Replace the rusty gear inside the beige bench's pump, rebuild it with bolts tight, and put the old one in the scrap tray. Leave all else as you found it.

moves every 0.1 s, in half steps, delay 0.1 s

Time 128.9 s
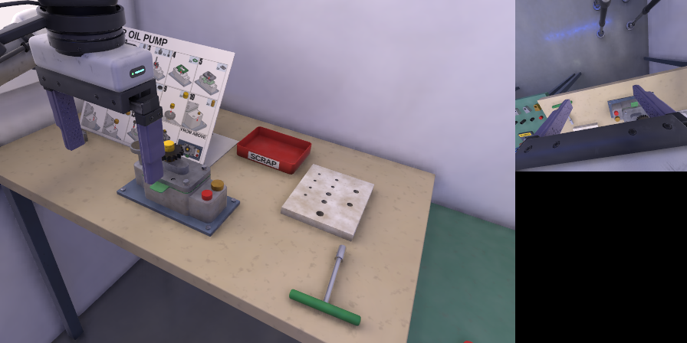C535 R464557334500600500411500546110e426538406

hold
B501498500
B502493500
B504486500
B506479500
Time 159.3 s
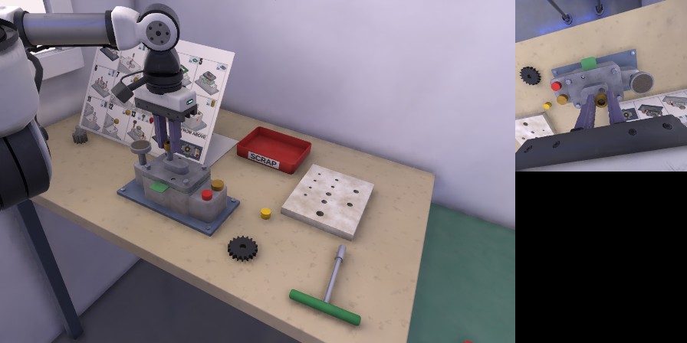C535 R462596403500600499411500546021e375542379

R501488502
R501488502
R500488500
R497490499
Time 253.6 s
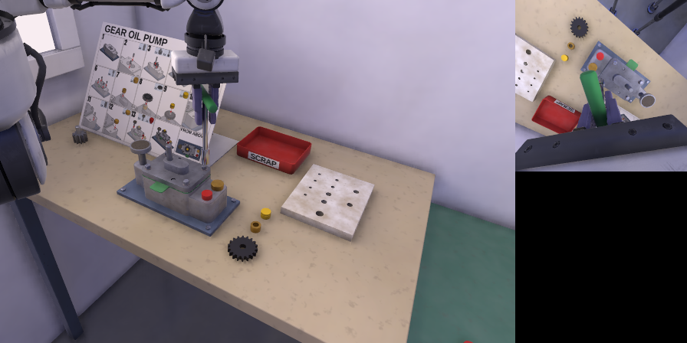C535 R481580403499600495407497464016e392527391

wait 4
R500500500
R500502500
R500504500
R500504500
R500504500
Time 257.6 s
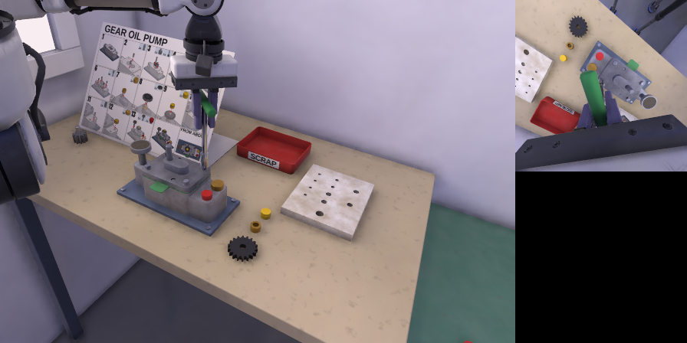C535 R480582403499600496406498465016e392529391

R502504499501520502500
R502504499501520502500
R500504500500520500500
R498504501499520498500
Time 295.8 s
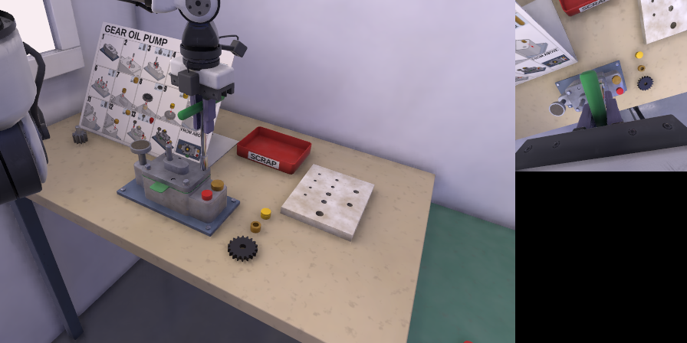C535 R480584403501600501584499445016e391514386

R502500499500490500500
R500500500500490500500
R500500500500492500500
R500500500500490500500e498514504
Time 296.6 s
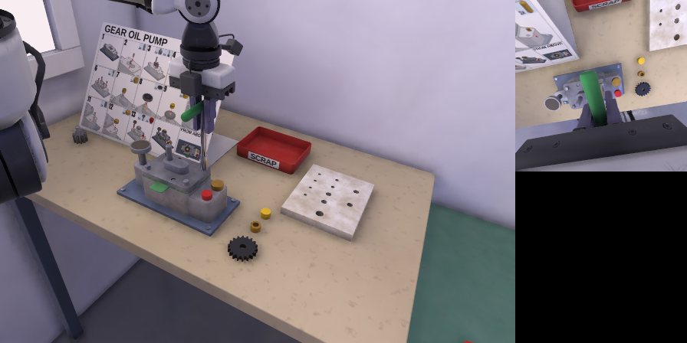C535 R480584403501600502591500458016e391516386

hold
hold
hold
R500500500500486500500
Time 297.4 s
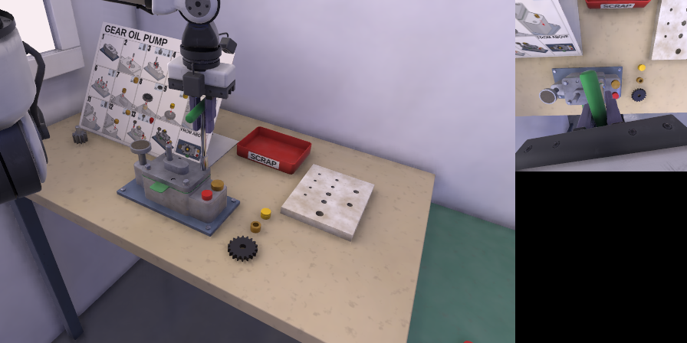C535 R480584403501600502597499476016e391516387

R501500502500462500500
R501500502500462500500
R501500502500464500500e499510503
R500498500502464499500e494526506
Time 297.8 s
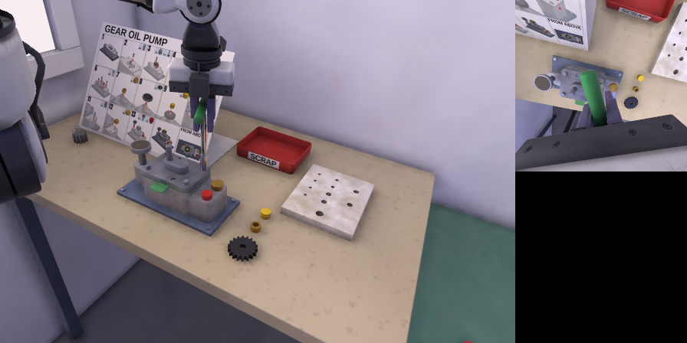C535 R480584403500600502600500502016e392514386

R500498500502464499500
R501498502500464500500
R503498501500462500500
R500498500502462499500
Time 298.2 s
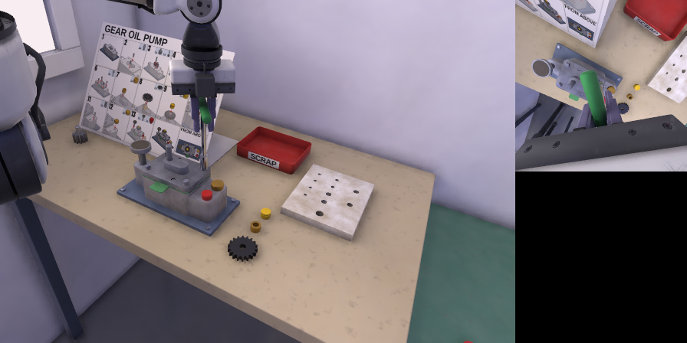C535 R480584403500600502596500527016e391516387

R499498498502464499500
R500498500500464500500e499498498
R499498498500466500500e499512506
R499500498500478500500
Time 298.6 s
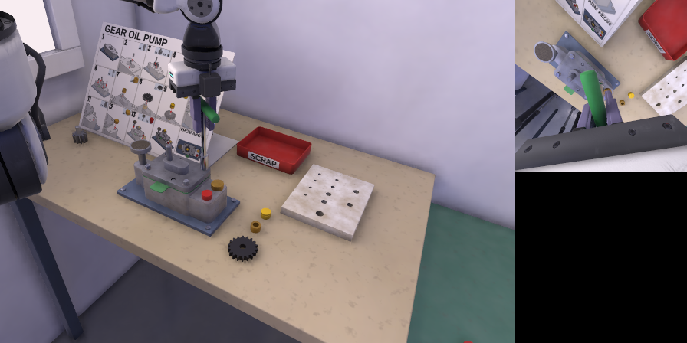C535 R480584403500600502587499549016e392514386

hold
hold
R500496500
R500494500
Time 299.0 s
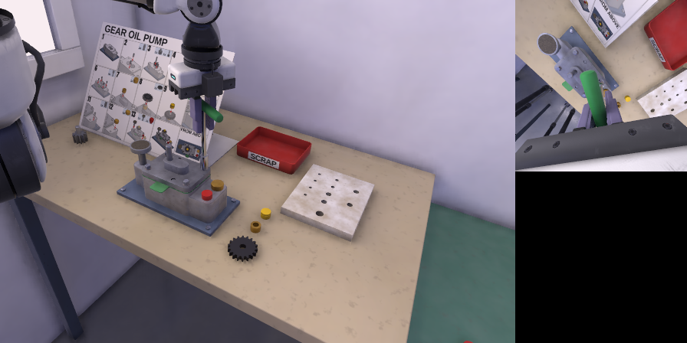C535 R480584403499600503580499560016e392515387

R500488500
R497482499
R498480501
R500482500
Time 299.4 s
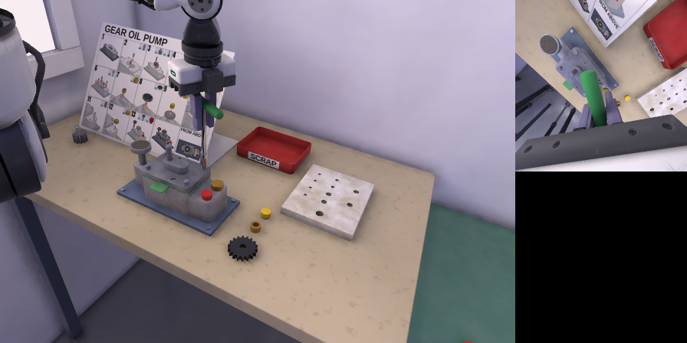C535 R480582403499600502580499560016e392514386

R502486499
R500492500
R501496502
hold
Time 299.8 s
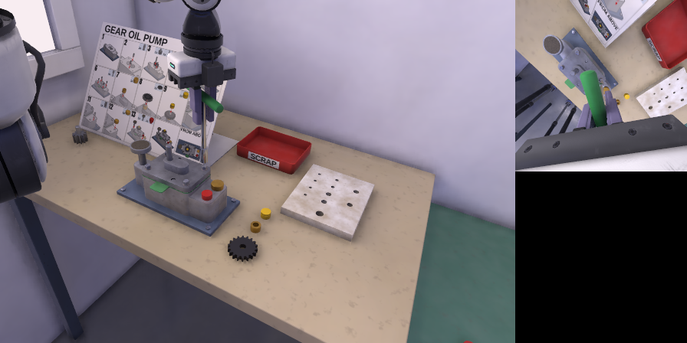C535 R480579403499600502580499560016e392513386

R500498500
hold
hold
hold
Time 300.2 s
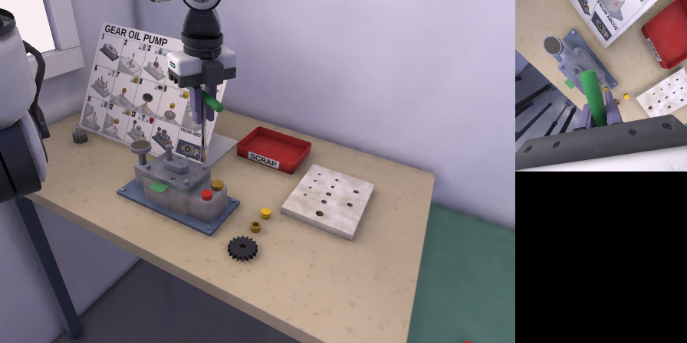C535 R480579403499600502580499560016e392513386

R498500501500504500500
R497500502500508500500
R493500504500514500500
R492500505500520500500
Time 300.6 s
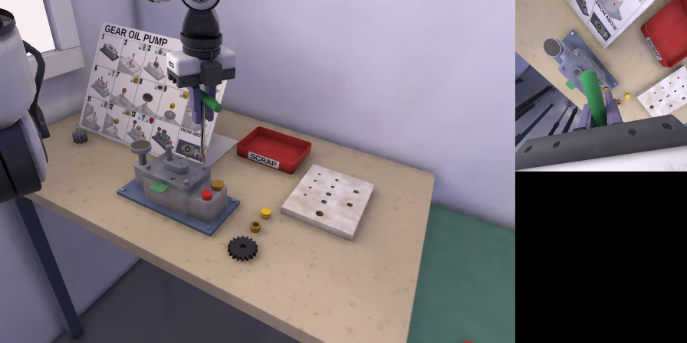C535 R479579404499600502582499557016e391513386

R488498507500528500500
R485498507500534500500
R484498508500536500500
R482498509500538500500
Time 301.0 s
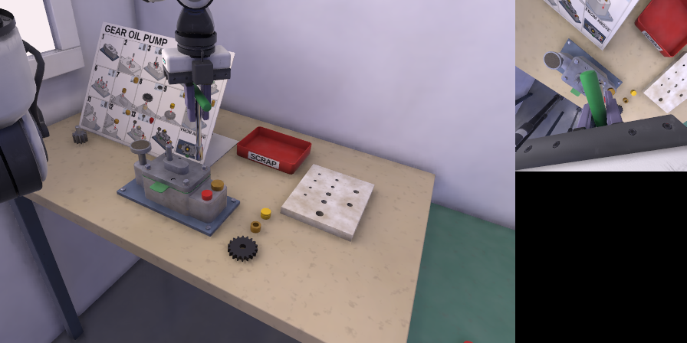C535 R477579405500600502592499538016e389515385

R483498511500538500500
R484500508500538500500
R484500508500536500500e482524494
R484500508500536500500
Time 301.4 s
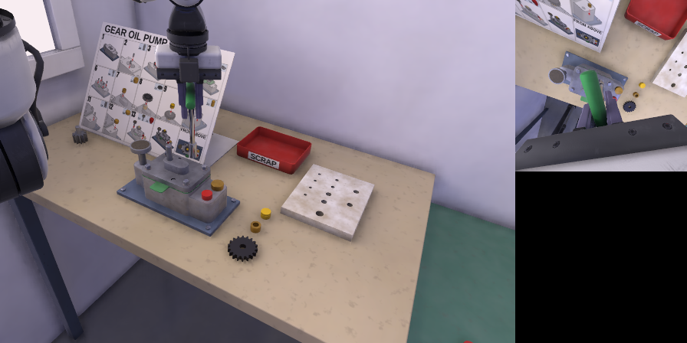C535 R473579407500600502599499512016e386519384

R483500511500536500500
R483500511500538500500
R482500509500538500500
R484500508500538500500
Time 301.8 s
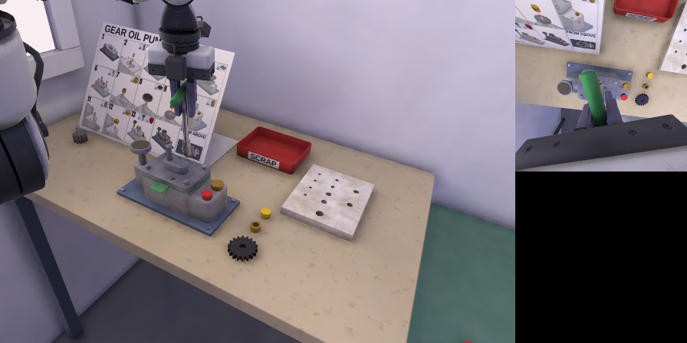C535 R470579409501600502599499486016e383523383

R484500508500536500500
R484500508500536500500
R484500508500536500500
R484500508500538500500
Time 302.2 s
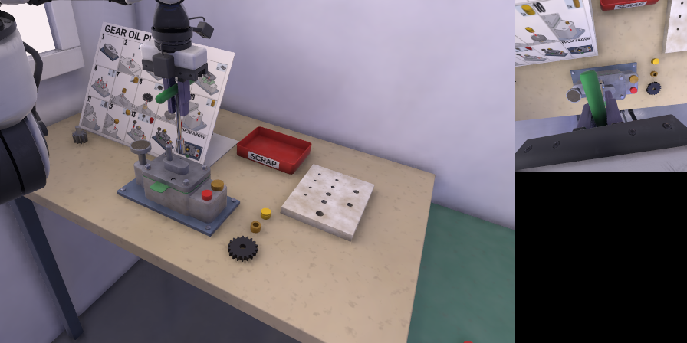C535 R466579410502600502592499461016e380526381

R484498508500538500500
R482498509500536500500
R482498509500536500500
R482498509500536500500
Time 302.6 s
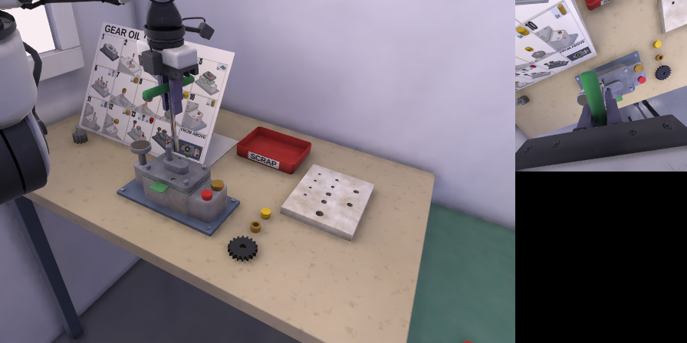C535 R463579412502600501579499438016e378528380

R485500510500538500500
R486500508500536500500
R488504507500530500500
R493506507500522500500
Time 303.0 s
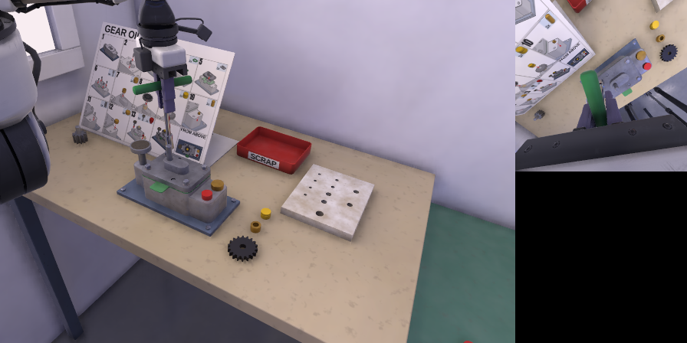C535 R460579414503600500560499420016e376531378

R495510503
R498512501
R499508498
hold
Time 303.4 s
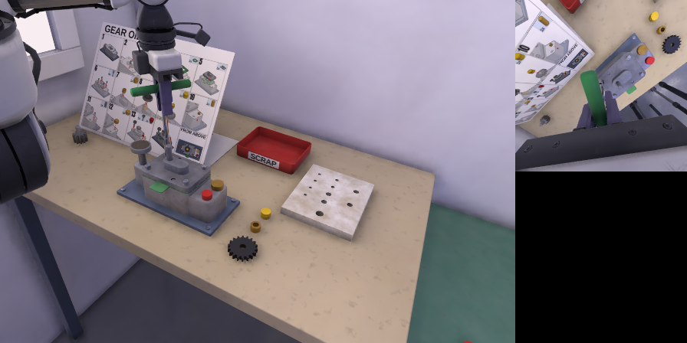C535 R459581415503600500554499416016e375533378

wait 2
R500500500
R498502501
R497504499
R497504499
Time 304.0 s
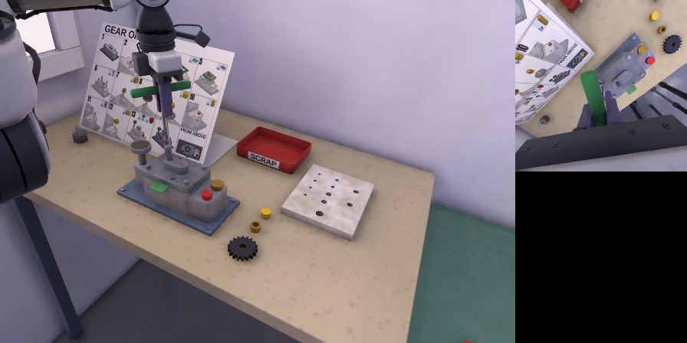C535 R459582415503600500554499416016e375533378

R497504499500498500500
R496504500500496500500
R496504500500498500500
R496504498500504500500
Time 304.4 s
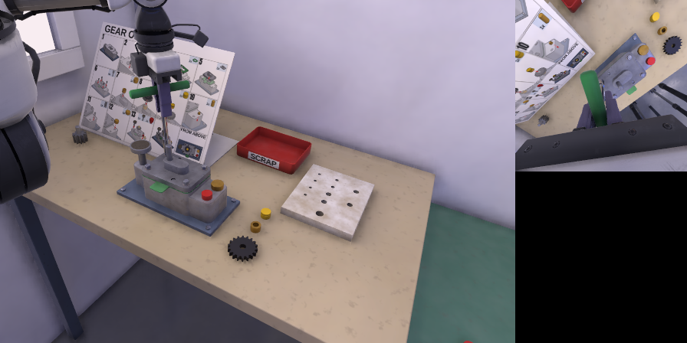C535 R458582415503600501556499417016e375533377

R499504498499508503500
R499504498499506503500
hold
R500504500498496501500
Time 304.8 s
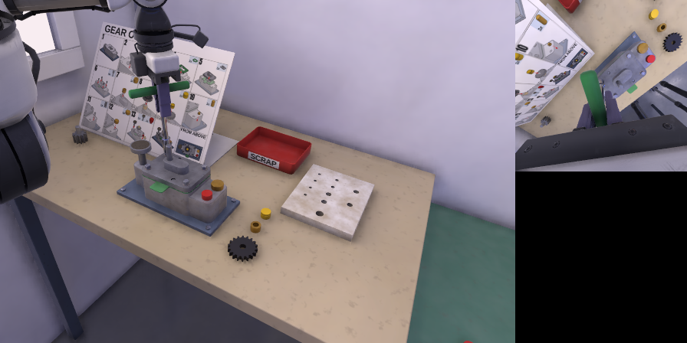C535 R458582414503600501553499415016e374534377

R500504500498494501500
R500504500498494501500
R500504500500498500500
R502504499500502500500
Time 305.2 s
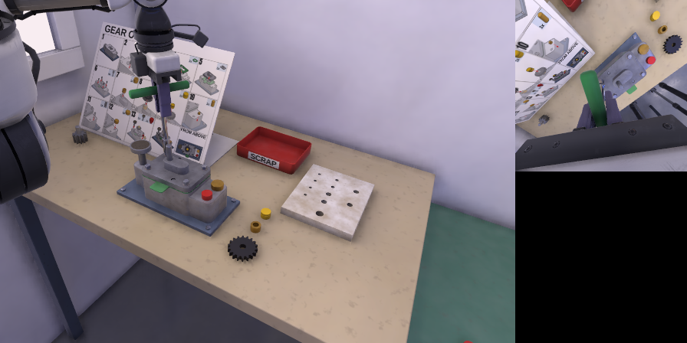C535 R458582414503600500555499417016e375533377

R502504499500506500500
R500504500500508500500
R500504500500502500500
R500504500500496500500
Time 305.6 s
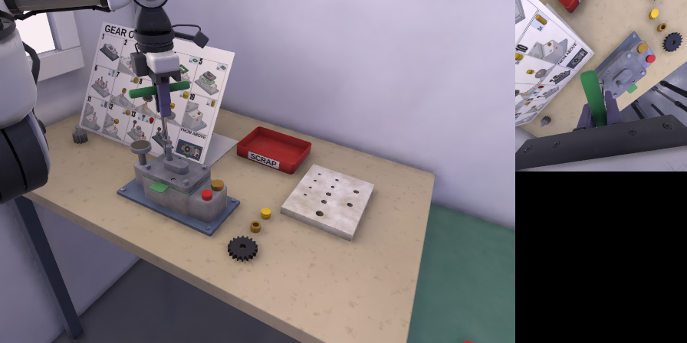C535 R458582414503600501552499415016e375533377

R498504501500494500500
R498504501500494500500
R498504501500498500500
R499504503498504501500
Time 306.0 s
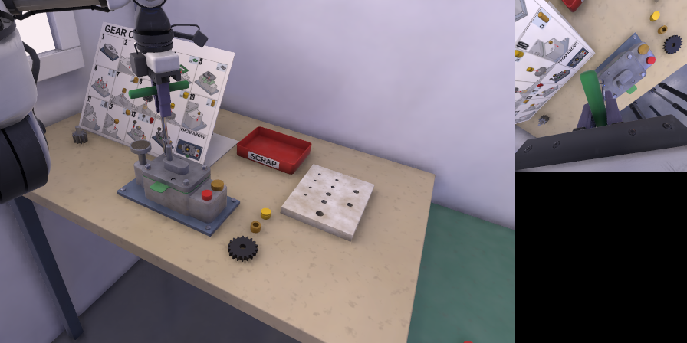C535 R458582414503600501556499417016e374533377

R500504500498506501500
R499504498500506500500
R499504498500502500500
R499504498500496500500
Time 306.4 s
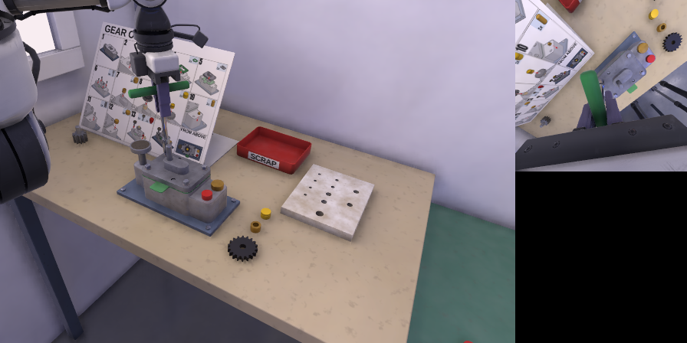C535 R458582414503600501552499415016e374533377

R501504502498494501500
R500504500500494500500
R500504500500498500500
R500504500500502500500
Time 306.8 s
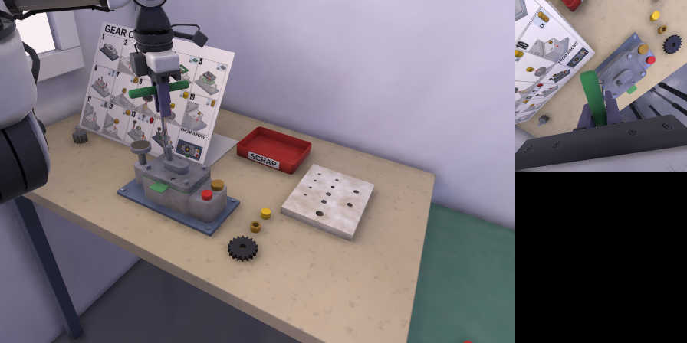C535 R458582414503600500556499417016e374533377

hold
hold
hold
R500504500500496500500
R500504500500492500500
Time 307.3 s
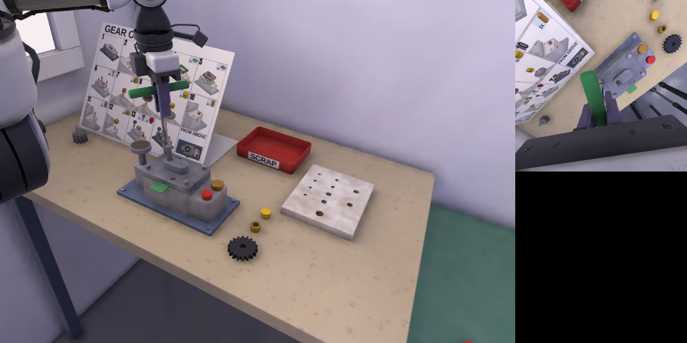C535 R458582415503600500554498416016e374533377

R502504499500502500500
R502504499500514500500
R502504499500506500500
R502504499500490500500
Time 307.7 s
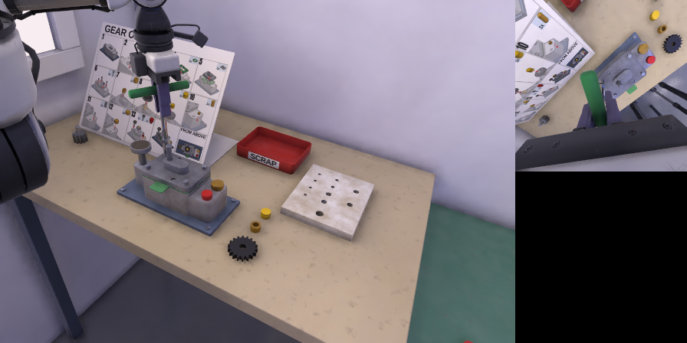C535 R458582414503600500553499415016e374533377

R501504497500496500500
R501504497500510500500e498512501
R502504499500504500500
R501504502498488501500
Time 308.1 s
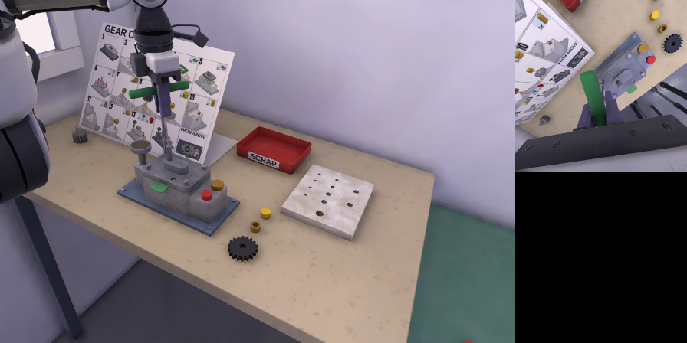C535 R458582414503600501553499415016e374534377

R499504503497490499500
R500504500499502498500
R502504499500508500500
hold
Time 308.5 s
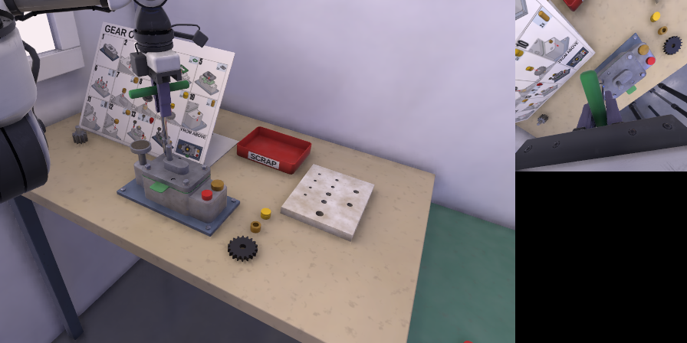C535 R458582414503600500556498417016e374534377

hold
hold
R500504500499506498500
R500504500499510498500
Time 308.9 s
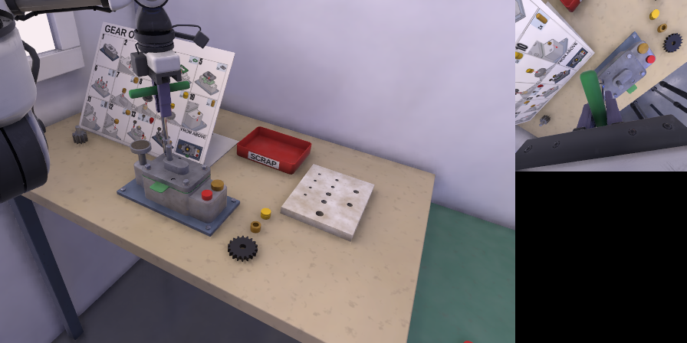C535 R458582414502600500554499416016e375534378

R502504499500514500500
R502504499500514500500
R502504499500506500500
R498504501499496498500
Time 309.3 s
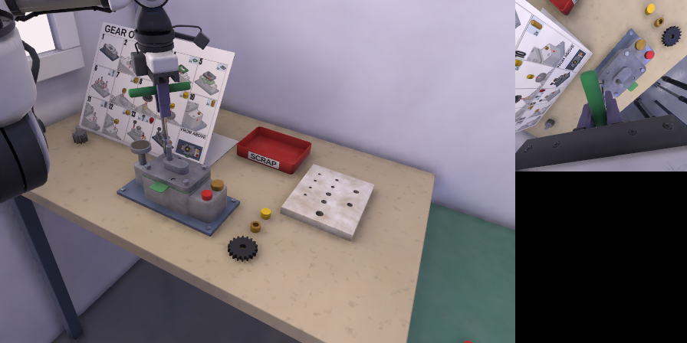C535 R458582414502600500547499412016e375534378

R500504500500492500500
R500504500500490500500
R500504500500490500500
R503504501500490500500
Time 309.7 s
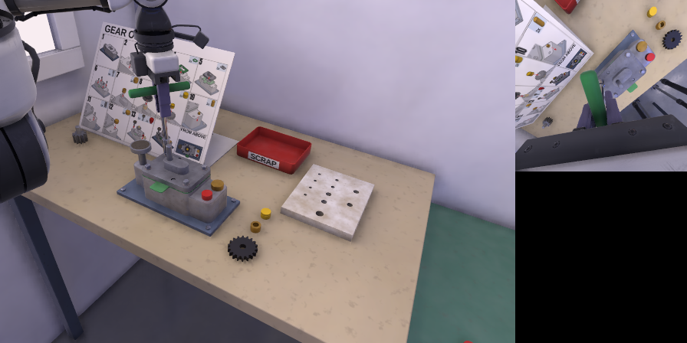C535 R458582414503600500551499414016e375534378

R502504499500490500500
R502504499500490500500
R500504500499490498500
R500506500499490498500
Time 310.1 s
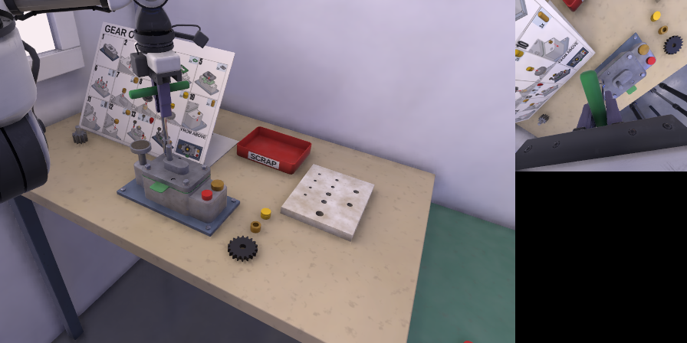C535 R458582414503600501556499417016e375534378

R502506499500498500500
R502504499500504500500
R503504501498508501500
R501504502497510499500
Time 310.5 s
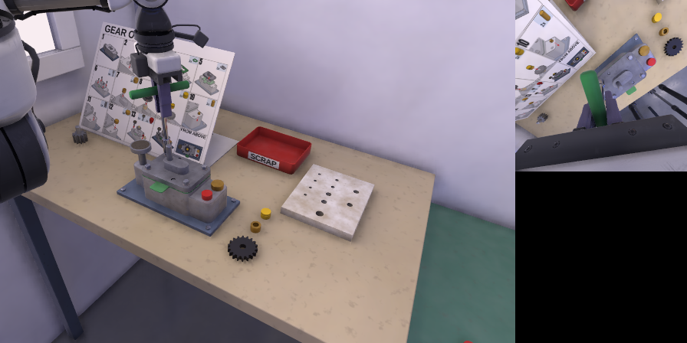C535 R458582414503600501557499418016e375533377

hold
hold
R500504500
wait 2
R500506500
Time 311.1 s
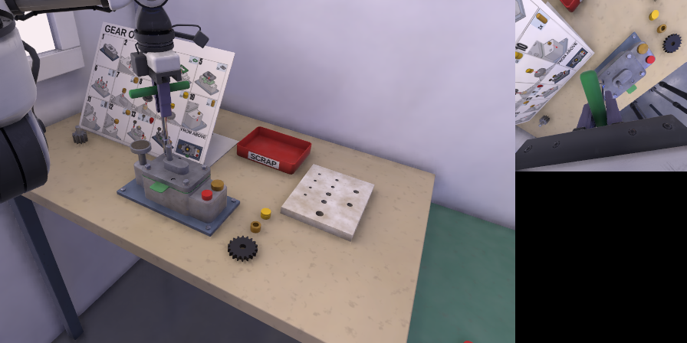C535 R458582414503600500554498416016e375534378

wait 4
R499504503
R502504503
hold
R504506500
R502506496502500499500
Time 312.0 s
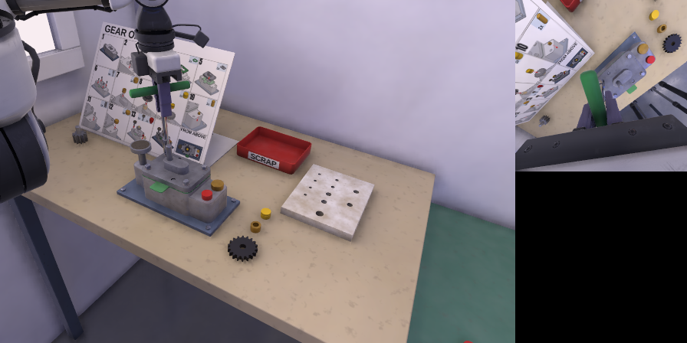C535 R458582415502600500554498416016e375534378

hold
R498504497
hold
R496506498
